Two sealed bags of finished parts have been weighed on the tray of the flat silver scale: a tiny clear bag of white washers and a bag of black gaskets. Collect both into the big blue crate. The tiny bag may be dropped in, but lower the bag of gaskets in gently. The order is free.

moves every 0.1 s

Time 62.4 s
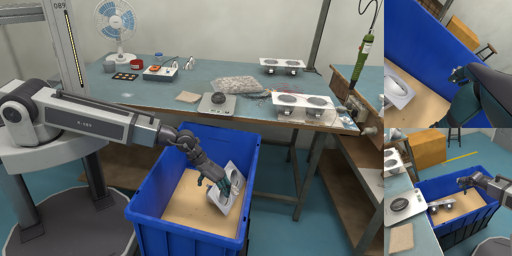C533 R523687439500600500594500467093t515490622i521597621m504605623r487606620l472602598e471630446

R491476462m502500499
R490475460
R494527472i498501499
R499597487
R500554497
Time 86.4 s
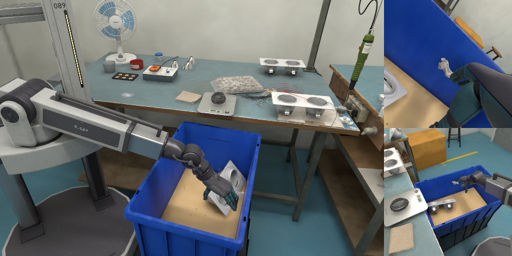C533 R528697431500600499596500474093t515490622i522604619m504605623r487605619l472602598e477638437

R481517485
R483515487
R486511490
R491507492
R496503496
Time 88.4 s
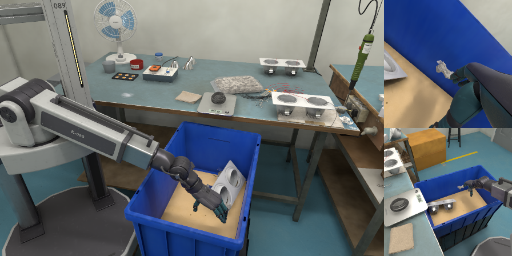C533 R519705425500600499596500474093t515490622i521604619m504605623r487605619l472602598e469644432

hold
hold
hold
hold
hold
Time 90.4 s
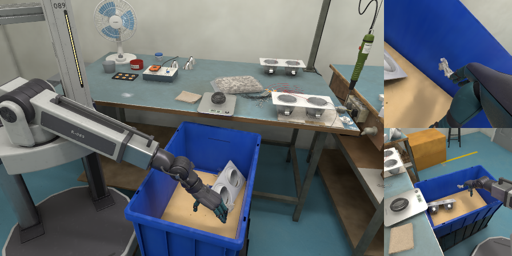C533 R519705425500600499596500474093t515490622i521604619m504605623r487605619l472602598e469644432

Ri501500500
hold
hold
hold
Ri499500500
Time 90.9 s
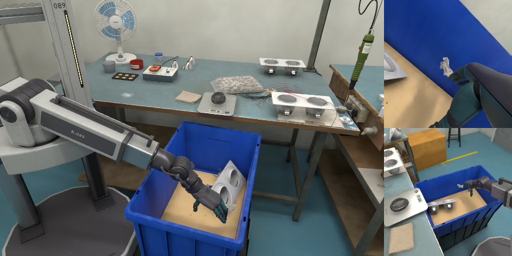C533 R519705425500600499596500474093t515490622i522603619m504605623r487605619l472602598e469644432

hold
hold
hold
hold
hold
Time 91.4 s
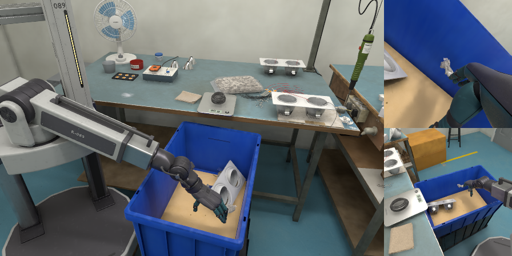C533 R519705425500600499596500474093t515490622i521604619m504605623r487605619l472602598e469644432

hold
hold
hold
hold
hold
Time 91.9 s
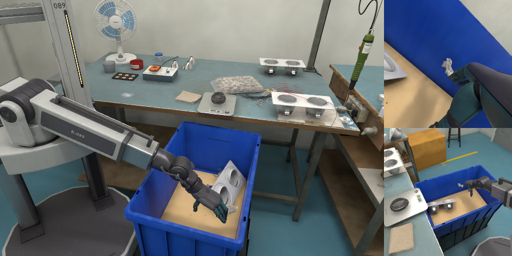C533 R519705425500600499596500474093t515490622i521603619m504606623r487605619l472602598e469644432

hold
hold
hold
Ri500501500
Rm501498501
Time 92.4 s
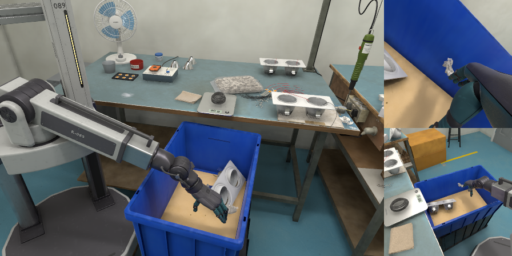C533 R519705425500600499596500474093t515490622i522603619m504606622r487605619l472602598e469644432

hold
hold
hold
hold
hold
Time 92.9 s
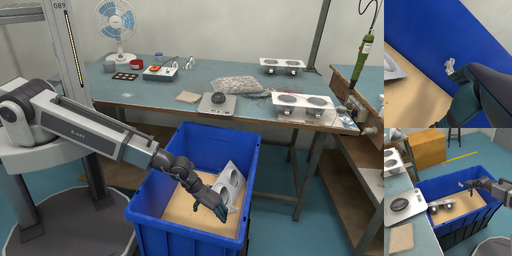C533 R519705425500600499596500474093t515490622i522603619m503606623r487605619l472602598e469644432

hold
Ri498501500m501499500
hold
hold
Ri497500500
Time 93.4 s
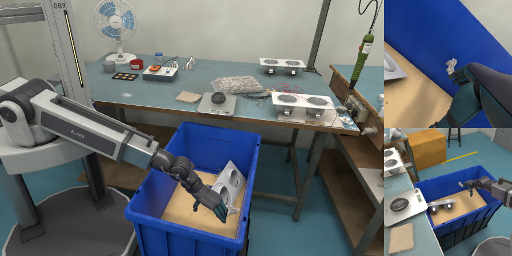C533 R519705425500600499596500474093t515490622i522604619m503605623r487605619l472602598e469644432

hold
Ri497499500m502502499
Rm503502499
Ri496498501
Rm503502500
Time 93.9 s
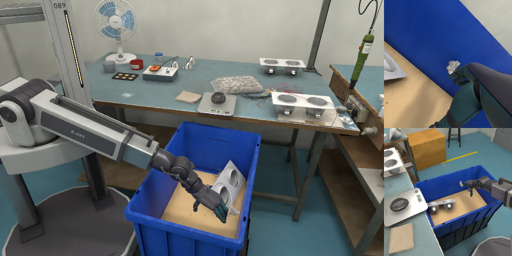C533 R519705425500600499596500474093t515490622i523607618m503602623r487605619l472602598e469644432

hold
Ri497499500m504501500
Ri497499500m504500500
Rm505502500
Ri495495501m505503499
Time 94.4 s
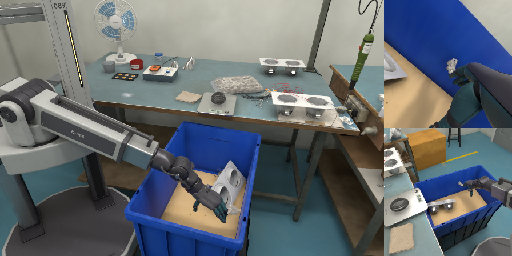C533 R519705425500600499596500474093t515490622i523606618m502604623r487605619l472602598e469644432

Ri494495502m506503499
Ri494495501m506502499
hold
hold
hold
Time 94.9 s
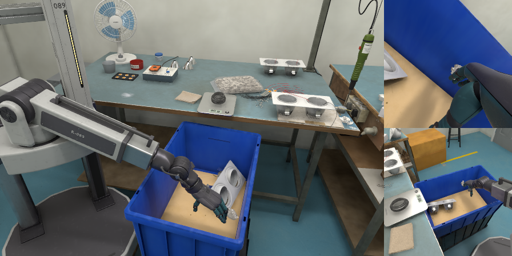C533 R519705425500600499596500474093t515490622i520603619m505604623r487605619l472602598e469644432

Ri497498500m502502500
Ri497497501
Ri497496501
Ri497495501m502503499
Ri498494501
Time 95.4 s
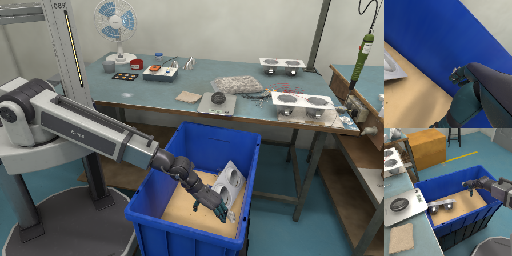C533 R519705425500600499596500474093t515490622i520602619m504603623r487605619l472602598e469644432

Ri498494502m502504499
Ri498493502m502505499
Ri498493502
Rm502506499
Ri497493501m502507498
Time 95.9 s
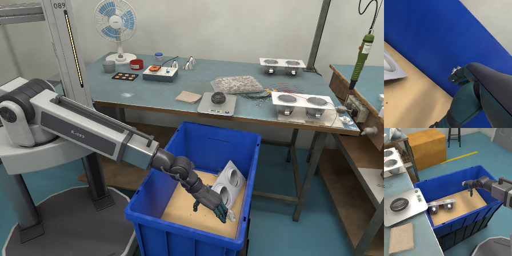C533 R519705425500600499596500474093t515490622i521599620m504603623r487605619l472602598e469644432

hold
Rm502508498
Ri499501500m501504499
Rt511507502i499505499m501506499
Rt542532499i501517492m501515497r500506498l499501499
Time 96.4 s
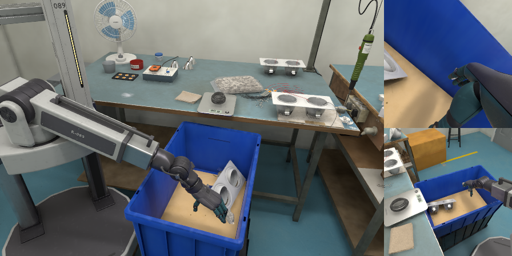C533 R519705425500600499596500474093t517491623i523606618m503601623r487605619l472602598e469644432

Rt558561484i502527482m501529490r499514493l496506496
Rt544582464i502526480m501535484r497524485l492512490
Rt501584454i502519482m501530482r496529477l491514488
Rt480557466i501510489r496521481l493512488
Rt484522488i500501499m501510491r498506494l497504495
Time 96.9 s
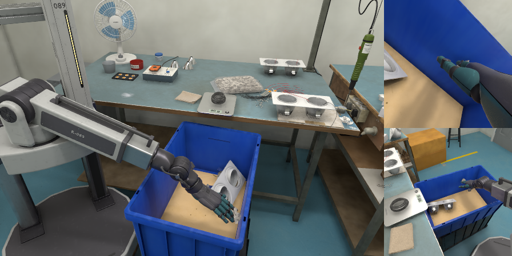C533 R519705425500600499596500474029t567596578i528641591m503640607r483637598l462617586e469644432

Rt494503500i499488512m501504496r499501498l499501498
Rt500491510i497447528m501472516r501486512l500495504
Rt493481517i493404507m501419511r504439521l503470518
Rt482472521i491403475m502402478r507401494l512432511
Rt477477515i495439461m503426453r507409459l518422483
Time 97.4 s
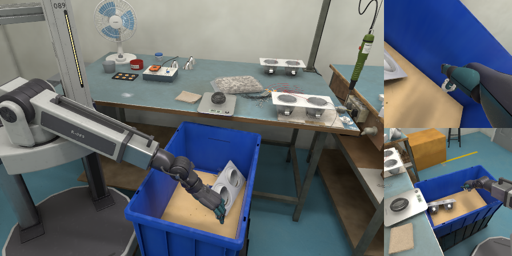C533 R519705425500600499596500474000t553582594i521552605m504562617r487576618l467585602e469644432

Rt483485507m501468463l513445466
Rt490493503i498496489m500490479r502487476l509478472
Rt497495501i498498493m501495484r501498491l505495485
Rt499497502m502496483r500500495
Rt499497501m502498483
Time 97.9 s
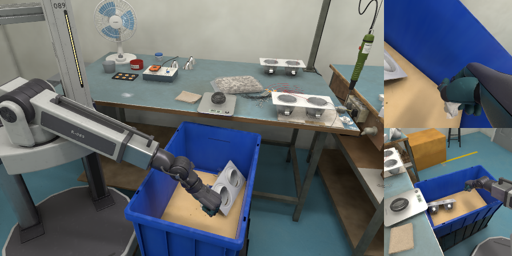C533 R519705425500600499596500473000t536566602i520531569m504528578r492527571l480529567e469644432

Ri498500501m503501484r500499497l501500498
Rt496500499i498499502
Rm504502488l501500499
Rt495501499i499499505
Rt494502499m505502489
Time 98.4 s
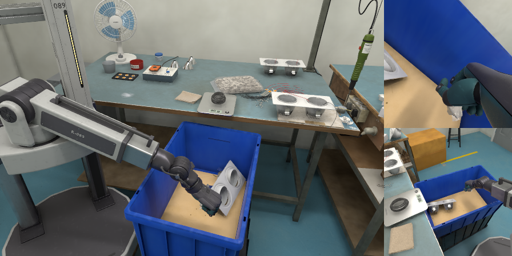C533 R519705425500600499596500474000t539564602i519531566m503528573r492526568l481528564e469644432

Rt493502499i499499507
Rt498501500i500499505m501501501
Rt502501500i500501512m501501503
Rt512512496i503521540m502511526r499503511l501501503
Rt519523488i507570547m504552548r497525540l496511523
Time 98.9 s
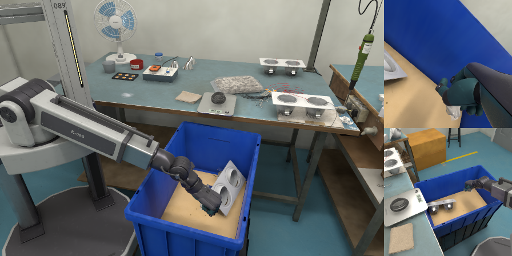C533 R519705425500600499596500474000t542565602i520533577m502530583r491526571l481528565e469644432

Rt517533478i508598525m503604528r492576547l486543538
Rt505533473i506593492m499596496r493601518l481580519
Rt498520482m500564475r494587485l484575497
Rt498508490l492545483
Rt500499500i498500501m501508493
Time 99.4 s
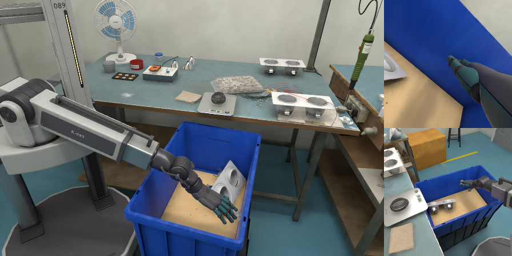C533 R519705425500600499596500474023t558603574i529640592m503642604r483636599l461613589e469644432

Rt498494508i499493508m501476515r501491507l500500499
Rt493486516i500481518m502422515r503444523l503474514
Rt484481517i500476519m502400485r507402499l512436510
Rt478483512i500481514m502420459r508407466l518423484
Rt482489506r506445450l514444467
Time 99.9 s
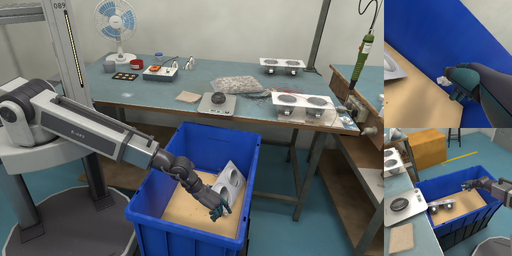C533 R519705425500600499596500474000t542584593i529617612m505541600r489544602l471553598e469644432

Rt492495501i500493504l510476471
Rt498497501i500494503m500497491l505495488
Ri499495503m500498492l502499495
Rt500498500i499497502
Ri500499500
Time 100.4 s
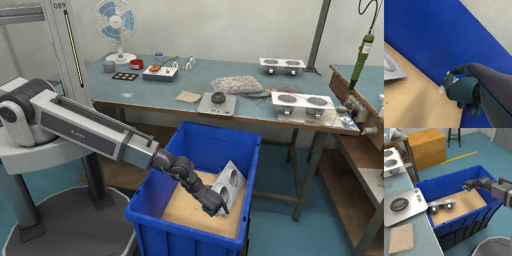C533 R519705425500600499596500474000t533579595i529609616m506529575r492526568l480530568e469644432

Ri500500499l501500497
Ri500501499
Rt499500500
Ri500501500l501499499
hold
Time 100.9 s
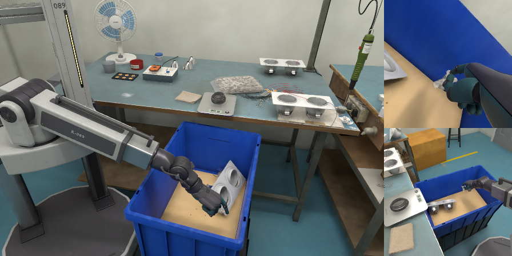C533 R519705425500600499596500474000t533578594i529610616m506529574r492526568l481529565e469644432

Rl501499499
hold
hold
hold
hold
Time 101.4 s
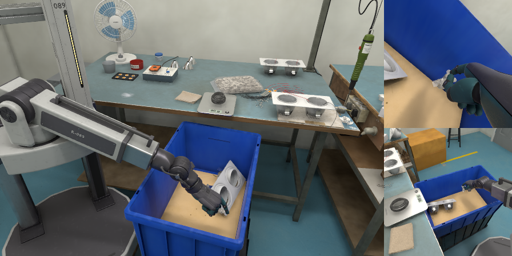C533 R519705425500600499596500474000t532578594i529610616m506529574r492526568l481528565e469644432

hold
hold
hold
hold
hold
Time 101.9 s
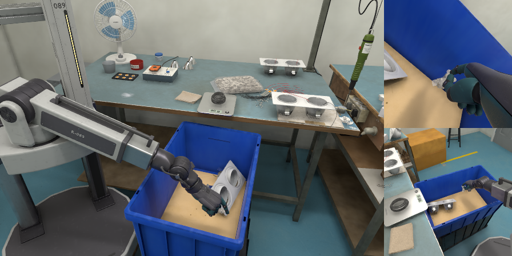C533 R519705425500600499596500474000t532578594i529610616m506529574r492526568l481528565e469644432

hold
hold
hold
hold
hold
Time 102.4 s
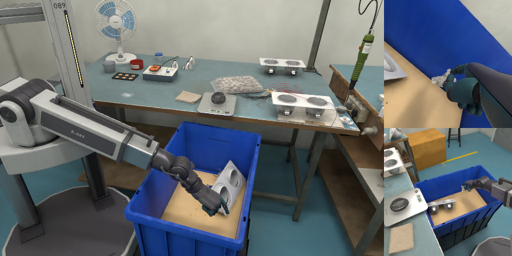C533 R519705425500600499596500474000t532578594i529611616m506529574r492526568l481528565e469644432

hold
hold
hold
Rt500497504i499500500m500500502
Rt498478519i497498502m500505516r499500509l501501502
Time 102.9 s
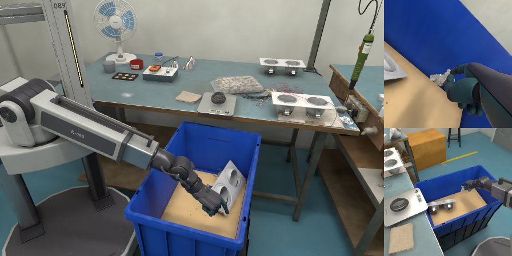C533 R519705425500600499596500474000t532578595i528610616m506529574r492526568l481528565e469644432

Rt493456527i495495502m499530541r498513535l499504517
Rt487430524i494494502m499561545r495548552l494528538
Rt487435511m499565529r494571539l490559535
Rt489454501i498498501m499540509r497559516l493562516
Rm500522500r501529500
